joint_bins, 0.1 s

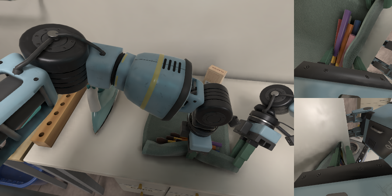R joints 118 51 -113 97 -41 85 -46, 375 -221 852, -67 43 -60, -66 0 75, 18. L joints 123 -4 -106 91 94 -74 4, 407 -95 838, 0 0 -100, -100 0 0, 56. Torso joints 383. Base. Head 9 49. Camera 200 12 1282, 65 10 -75, 15 -99 0

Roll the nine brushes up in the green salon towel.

128 128 128 128 128 128 128 23 128 128 128 128 128 128 128 127 128 128 128 128 128 128
